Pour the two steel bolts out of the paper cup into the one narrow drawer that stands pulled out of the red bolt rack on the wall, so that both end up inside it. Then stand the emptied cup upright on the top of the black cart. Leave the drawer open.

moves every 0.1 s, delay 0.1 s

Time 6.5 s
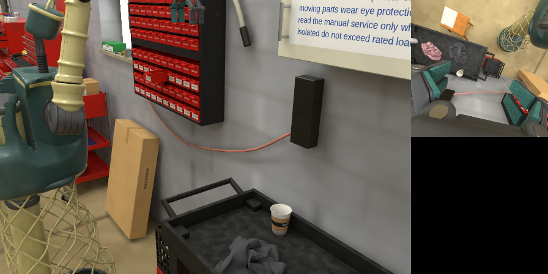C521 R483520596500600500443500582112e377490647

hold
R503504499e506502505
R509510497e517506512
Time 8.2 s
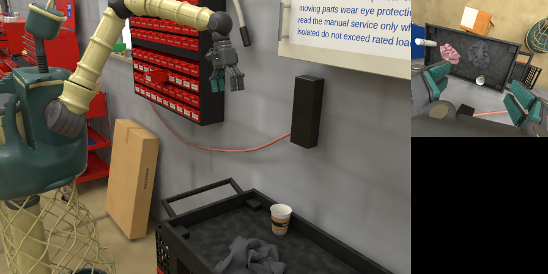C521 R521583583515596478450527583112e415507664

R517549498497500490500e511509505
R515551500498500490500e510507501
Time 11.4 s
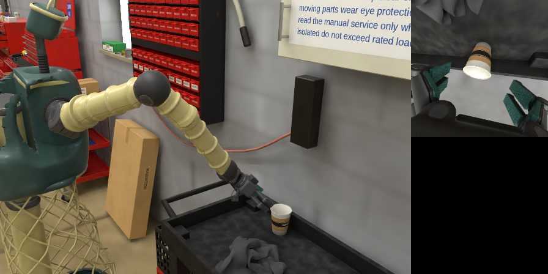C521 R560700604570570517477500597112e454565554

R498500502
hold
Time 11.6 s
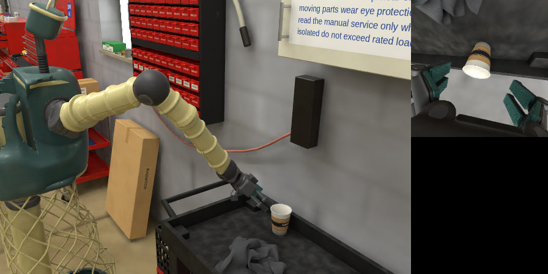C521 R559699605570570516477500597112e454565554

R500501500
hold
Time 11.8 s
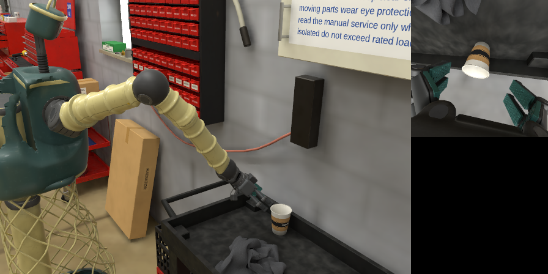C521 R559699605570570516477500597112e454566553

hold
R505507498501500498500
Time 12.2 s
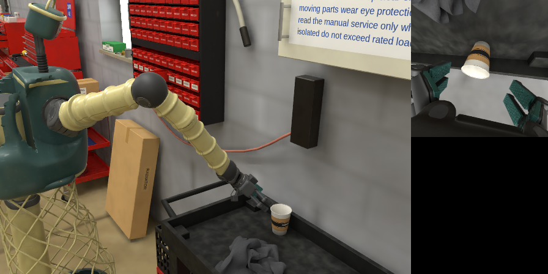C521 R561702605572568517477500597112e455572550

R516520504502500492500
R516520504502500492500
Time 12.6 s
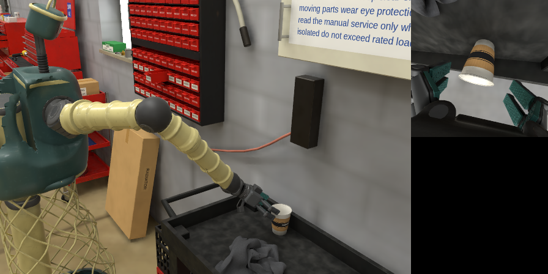C521 R569712606578560518477500597112e457590545

R515517505501500493500e509531503
R514515506501499494500e510525507
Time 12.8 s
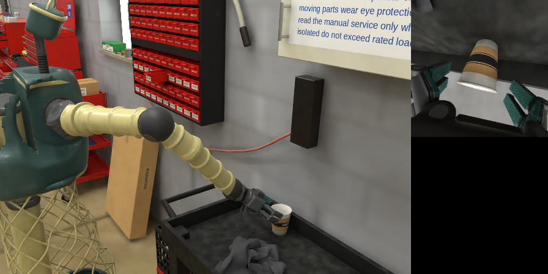C521 R572715605580557518477500597112e458593545

R512513506501499495500
R510511507501500496500
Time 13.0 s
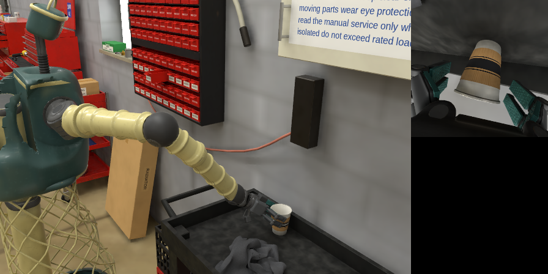C521 R577720606583553520477500597112e461599548

R508509507501500497500
R507506507
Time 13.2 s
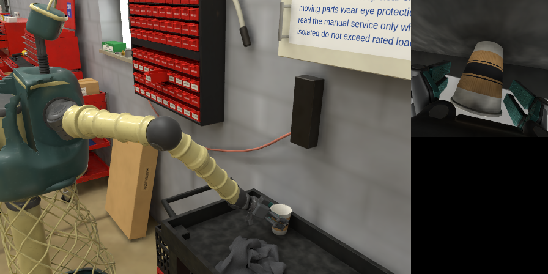C521 R579723607584551520477500597112e463602550

R504505506
R501503505500500499500
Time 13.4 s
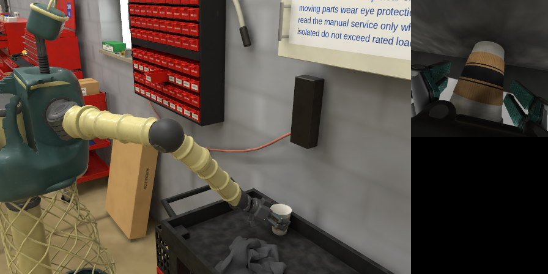C521 R580724607584551520477500597112e464603551

hold
hold
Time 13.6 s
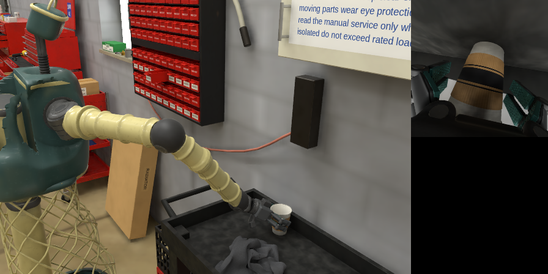C521 R581725608584550520477500597112e465604552

R499499502
R499500501500500500461
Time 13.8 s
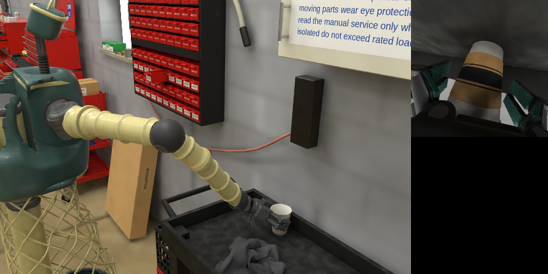C521 R580724608584550520477500597112e465604552

hold
hold
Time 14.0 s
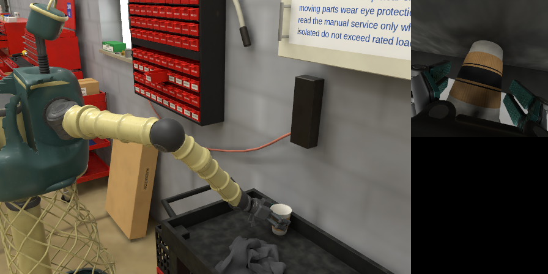C521 R580724608584550520477500597106e465604552

R500500500
hold
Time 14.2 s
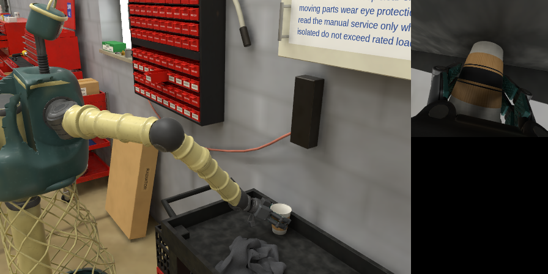C521 R580724608584550520477500597077e465604552

hold
hold
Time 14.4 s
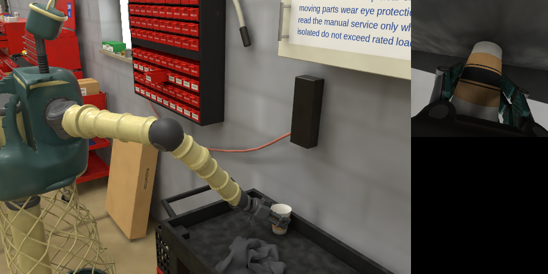C521 R580724609584550520477500597075e465605552

hold
hold
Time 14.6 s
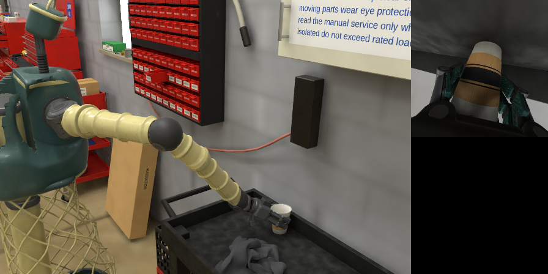C521 R580724609584550520477500597074e465605552

hold
R501502499
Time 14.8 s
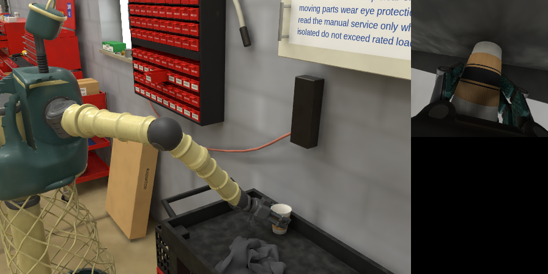C521 R580724609584550520477500597074e465606552

R502503497
R502503497
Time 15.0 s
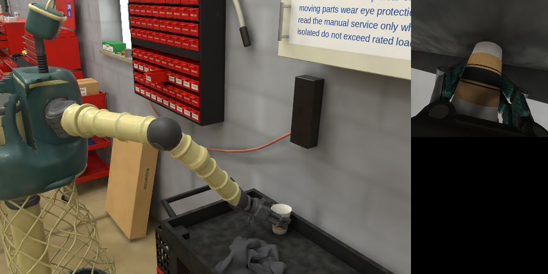C521 R581724608584550520477500597074e465606552

hold
hold
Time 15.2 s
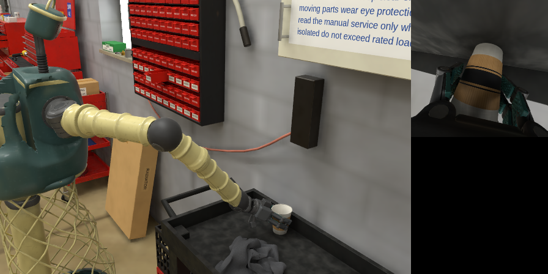C521 R581725608584550520477500597074e465607552

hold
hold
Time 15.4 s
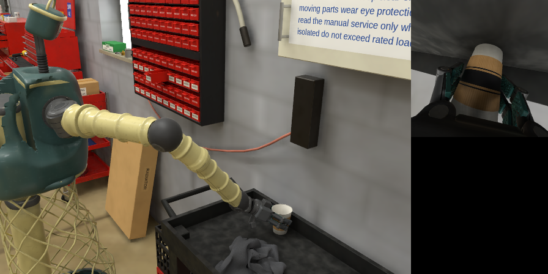C521 R581725608584550520477500597074e465607552

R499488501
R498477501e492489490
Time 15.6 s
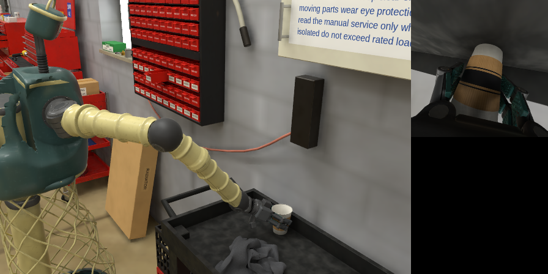C521 R581724607584550520477500597074e464605551

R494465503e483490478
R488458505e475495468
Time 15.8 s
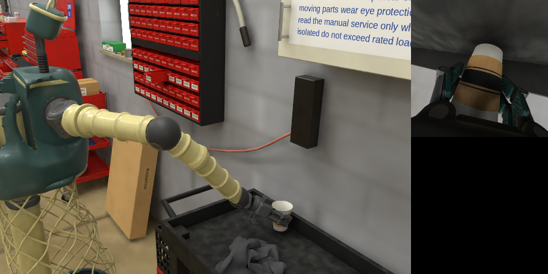C521 R580717607584550520477500597075e461603547

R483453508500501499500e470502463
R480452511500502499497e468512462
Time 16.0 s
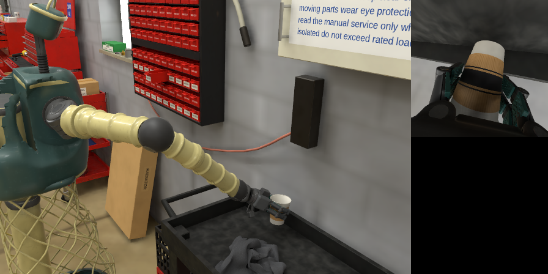C521 R577707608584550519478500598076e455602539

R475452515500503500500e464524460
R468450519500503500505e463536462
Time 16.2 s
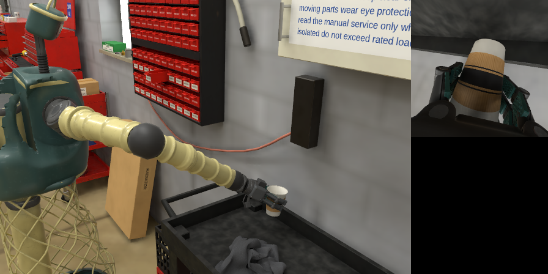C521 R572697611585550517480500598078e447607530

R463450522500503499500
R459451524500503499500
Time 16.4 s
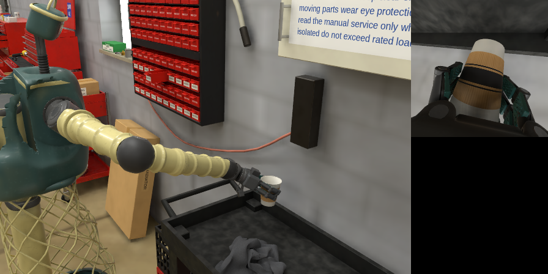C521 R564686615585550515482500598079e440615523

R457453527499503499500
R457456529499503499490
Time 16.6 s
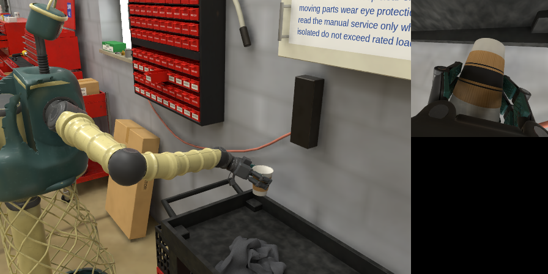C521 R555676620585550514484500599078e435621519

R457459531500503500500
R457460533500502500497
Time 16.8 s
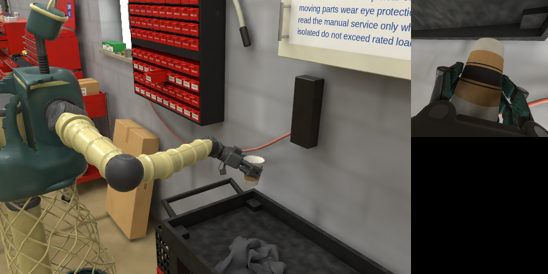C521 R546667626586550512487500599073e435622519

R459461535500502500500
R461462537
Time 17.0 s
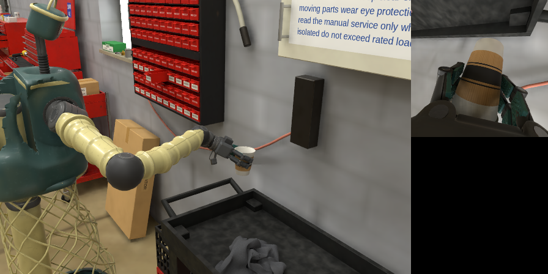C521 R536659632586550511488500599073e436619520

R463462538
R464463539
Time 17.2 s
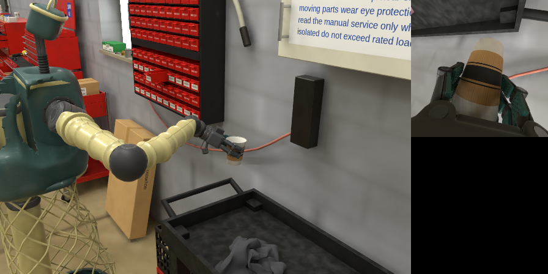C521 R528650641586550510488500599073e440611523

R466463538
R468464538
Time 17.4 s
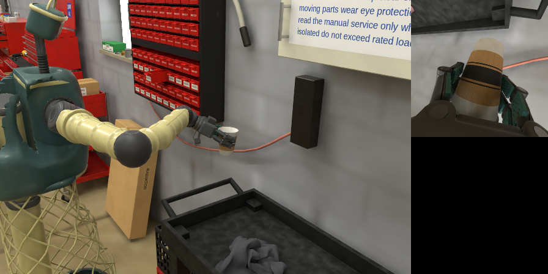C521 R519642649586550510488500599074e444601528

R471465539501499500500
R473466540502498500500e516456529
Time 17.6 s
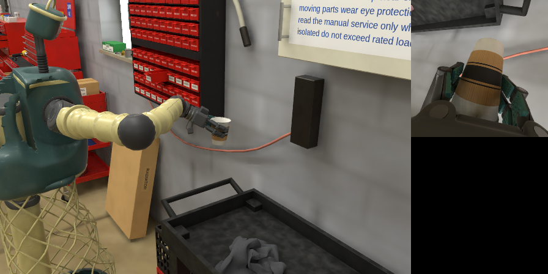C521 R512634659586550511487500599074e447591533

R473467539502497501500
R471467542502496501500
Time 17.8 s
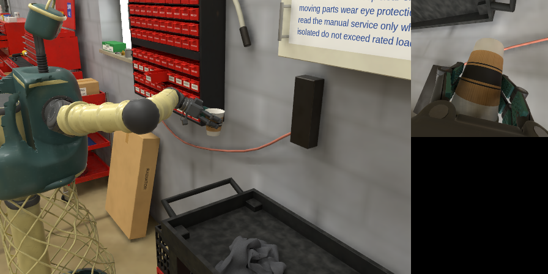C521 R506627667586550514485498599074e451581540

R467465546503496500500
R465466548503496500500
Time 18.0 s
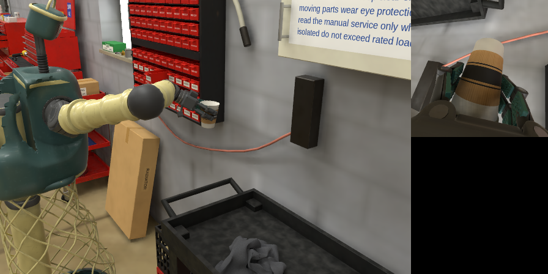C521 R499620676585550517483496598073e452570548

R465468547503495501500e505463533
R465470546504494501500
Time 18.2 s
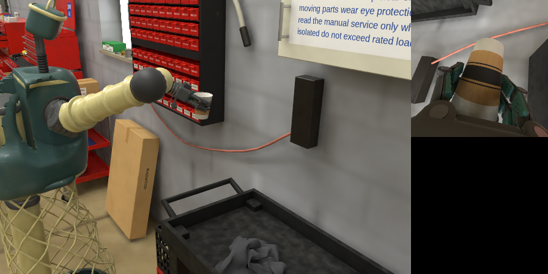C521 R491613686584550521479494598073e453561557

R467472543506493501500
R467472543507493502500
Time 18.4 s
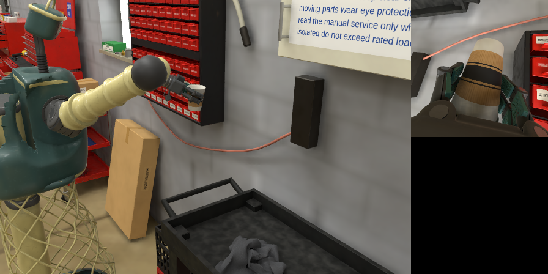C521 R484607696583550527475490596073e453553564

R464473546507493502500e501473531
R460475548508492502500
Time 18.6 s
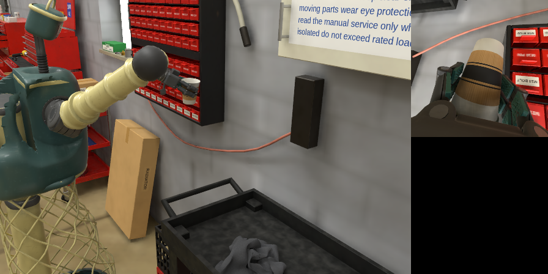C521 R476601705580549533470485594073e453547571

R459477547509491503500
R460477546510491504500e499480530
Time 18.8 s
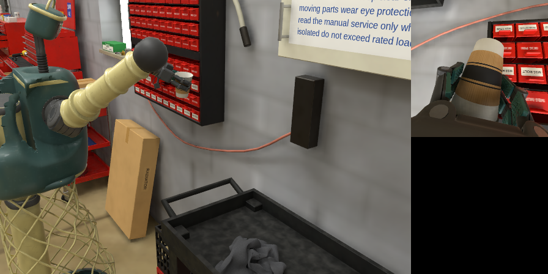C521 R466596715577549541465478591074e453541578

R460478545511491504500e500484530
R458479546511491505500e501487529
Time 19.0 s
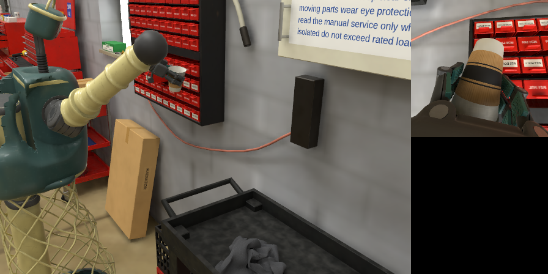C521 R460592722574548547462472588074e453539581

R457482547512490506500
R457484548513490507500
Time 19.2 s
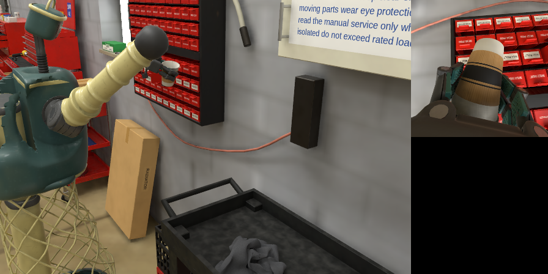C521 R450588732568547556457464583074e452535588

R458486549514491507500e499486535
R459487550515492508500
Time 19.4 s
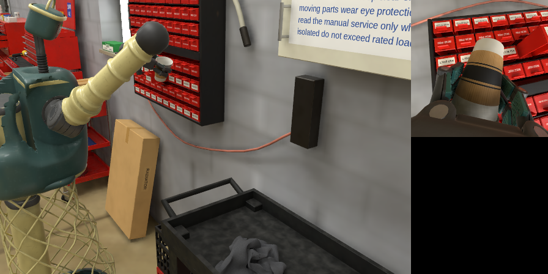C521 R439584745561544567454451574073e452531600

R458489550515492509500
R458490550515492510500e509503544
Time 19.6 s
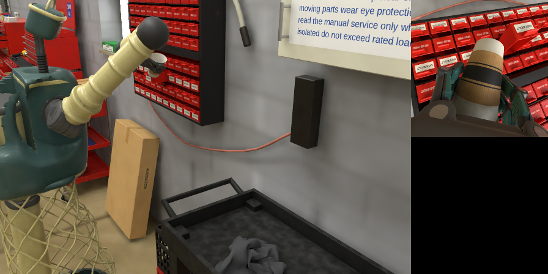C521 R429581756554540574454440566073e452529609

R461492548515494511500e511507547
R463493546515496511500e509508549
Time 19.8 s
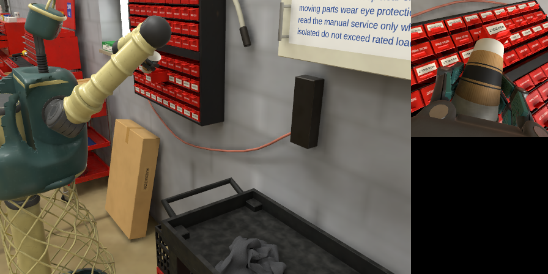C521 R420580766548536580457430557073e453530620

R468495541514497510500
R473496536513498509500
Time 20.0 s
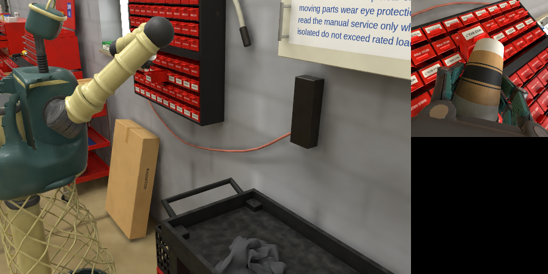C521 R414579773544533583461424551073e454530626

R481497528511499507500
R488499520508500505500
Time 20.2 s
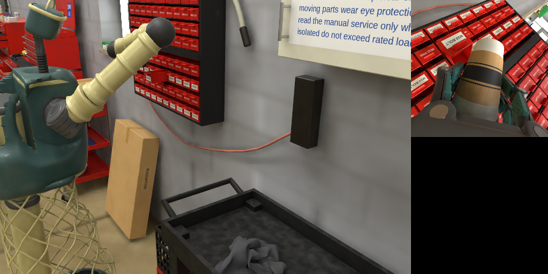C521 R408578781542528587466416543073e454533638

R494499512505500503500
hold
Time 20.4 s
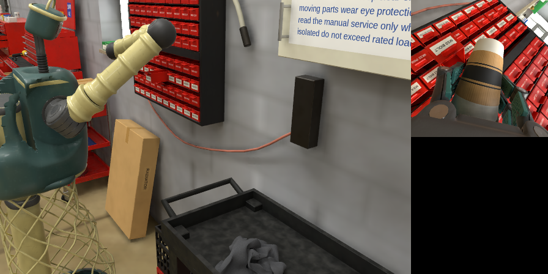C521 R407578784541525588469414540073e455534642

hold
hold
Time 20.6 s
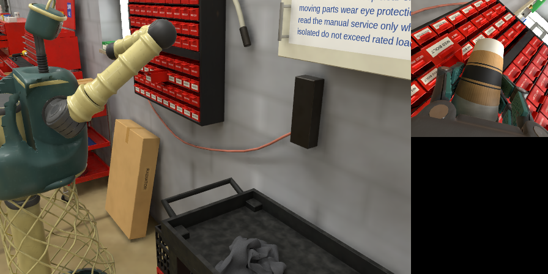C521 R406578785541525588469413539073e455534642

hold
R499500501
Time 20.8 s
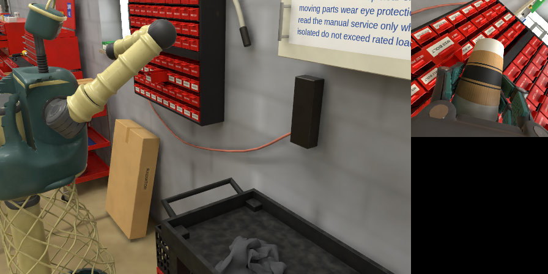C521 R406578784541525588469413539073e455534642

R498499502
hold
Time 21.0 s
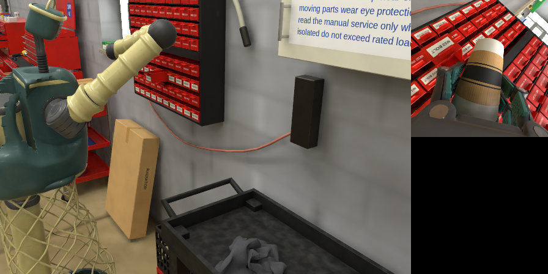C521 R406578785541525588469413539073e455534643

hold
hold
R502499505502500502500
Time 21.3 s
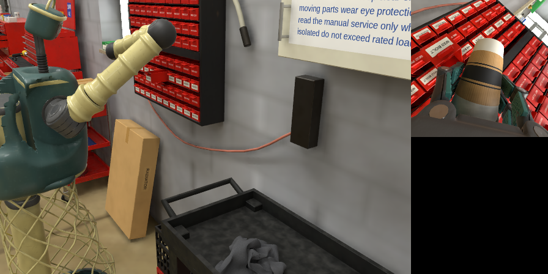C521 R406578785541525588469413539073e455534643

R503499511505500504500e508512509
R504500517508501506500e511518516
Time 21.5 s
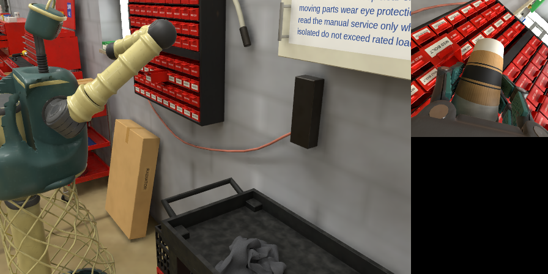C521 R406577786540524588470412537073e456536644

R506502522510502507500e511521521
R507504528512502508500e513527527
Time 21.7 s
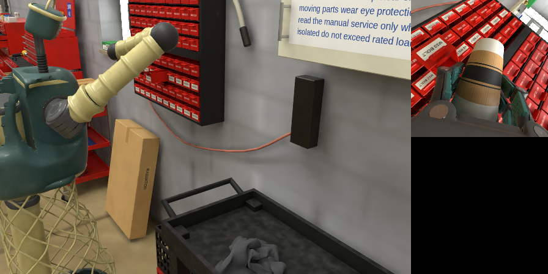C521 R407578789540521589474409533073e457538646

R508505531514502510500e514533530
R509508530515502511500e514537531
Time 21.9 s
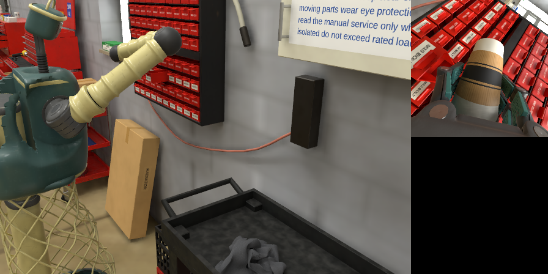C521 R409579797541515590482404524073e461547656

R509510527515502510500e514540529
R507510521515502509500
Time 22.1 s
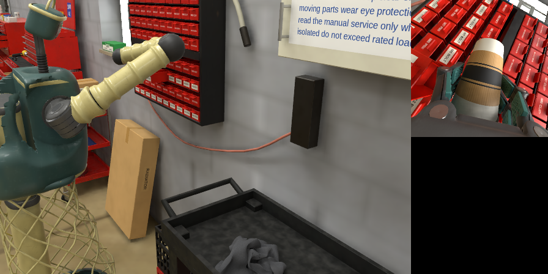C521 R411580802541510591489402516073e463551659

R506508514514502509500
R504504506513501508500
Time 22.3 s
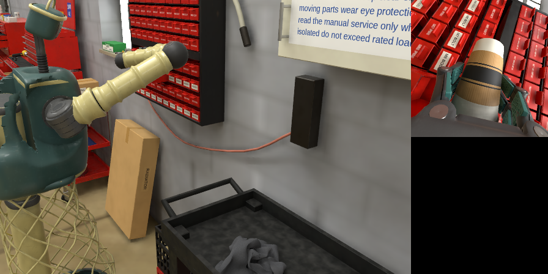C521 R413583808542502591499400503073e466563666

R503501501512500507500
R503499498511500506500
